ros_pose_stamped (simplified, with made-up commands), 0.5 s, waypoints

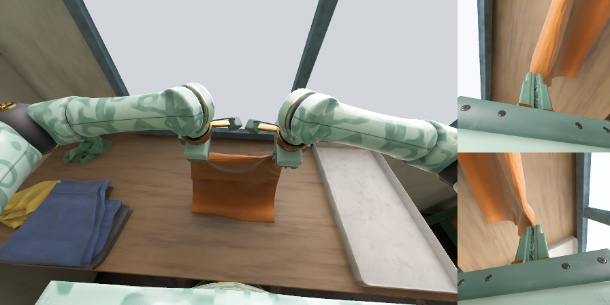R 438 -116 1031, 35 -1 -94, 94 -1 35, 3. L 446 87 1031, 35 0 -94, -94 1 -35, 3. Base. Head 3 50. Camera 132 4 1402, 64 3 -77, 5 -100 0
right_pose: {position: {x: 0.4381, y: -0.1158, z: 1.0308}, orientation: {x: 0.700, y: 0.691, z: 0.123, w: 0.129}}
right_gripper: {position: 0.0034}
left_pose: {position: {x: 0.4458, y: 0.0870, z: 1.0315}, orientation: {x: -0.692, y: 0.700, z: -0.125, w: 0.126}}
left_gripper: {position: 0.0026}
base: {forward: 0.0000, left: 0.0000, turn_left: 0.000}
head: {pan: 0.051, tilt: 0.871}

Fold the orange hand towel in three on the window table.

right_pose: {position: {x: 0.4910, y: -0.1169, z: 0.9759}, orientation: {x: 0.695, y: 0.691, z: 0.139, w: 0.144}}
right_gripper: {position: 0.0003}
left_pose: {position: {x: 0.4980, y: 0.0844, z: 0.9763}, orientation: {x: -0.687, y: 0.699, z: -0.142, w: 0.140}}
left_gripper: {position: 0.0000}
base: {forward: 0.0002, left: 0.0000, turn_left: 0.000}
